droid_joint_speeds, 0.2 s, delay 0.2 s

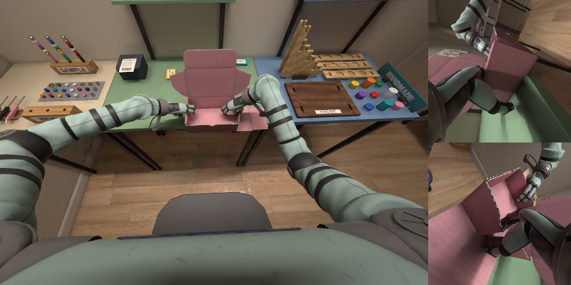R joints 39 15 -11 85 81 -102 -39, 541 -108 20, 27 -4 -96, -1 100 -4, 44, tips 13 11 104, 17 69 105, 3 67 105. L joints 56 53 -67 93 101 -23 -55, 543 99 27, 44 -20 -87, -7 96 -26, 44, tips 13 -11 104, 17 -68 105, 3 -68 105. Torso joints 241. Base. Camera 129 -3 545, 45 -3 -89, -4 -100 1

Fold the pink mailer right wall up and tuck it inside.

[0.14, 0.12, -0.03, 0.21, 0.26, -0.26, 0.40, 0.45, 0.000, 0.000, 0.000, 0.000, 0.000, 0.000, 0.000, 0.000, 0.000, 0.28, 0.20, 0.00, 0.26, -0.08, -0.17, 0.52, 0.46, 0.000, 0.000, 0.000, 0.000, 0.000, 0.000, 0.000, 0.000, 0.000, 0.000, 0.000, 0.000, 0.00]
